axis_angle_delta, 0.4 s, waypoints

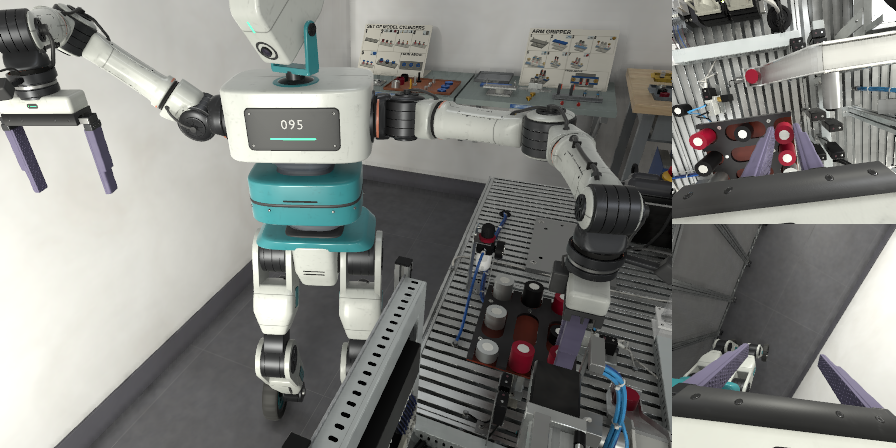R 386 -356 363, 0 0 -100, 0 -100 0, 128. L 528 487 158, 0 0 -100, 95 -32 0, 34. Base. Camera 1064 218 716, -84 -12 -52, -12 99 -4

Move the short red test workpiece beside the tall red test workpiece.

right position: 0.0 0.0 0.0
left position: 0.0 -0.1 -2.9; gripper: 2.4
base: 0.0 0.0 0.0
